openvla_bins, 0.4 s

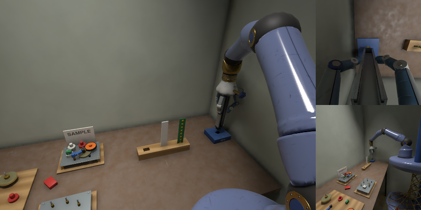R 307 22 825, -1 88 47, -99 -8 14, 27, tips 0 -25 146, 23 14 145, -10 6 145. Base. Camera 586, 2 -87 -50

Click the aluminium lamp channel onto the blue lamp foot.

129 141 136 129 128 128 21 128 128 128 128 128 128 128 128 128 128 128 128
